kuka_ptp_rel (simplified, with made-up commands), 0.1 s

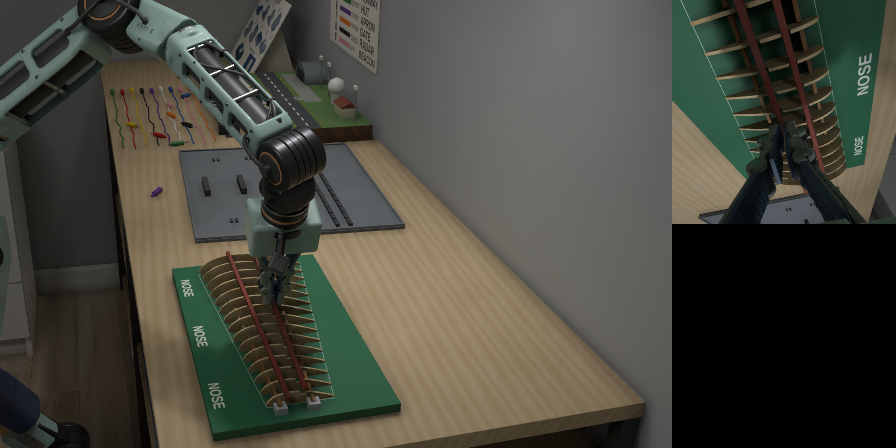R joints 0 47 -51 89 52 85 28, 495 -180 921, 1 41 -91, -100 2 0, 5. Torso joints 305. Base. Camera 253 -1248 1537, 27 87 -42, 96 -29 3

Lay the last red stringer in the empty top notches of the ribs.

PTP_REL {A1 -0.14, A2 0.16, A3 -0.11, A4 0.26, A5 0.22, A6 -0.17, A7 -0.24}
GRIP(0.0)
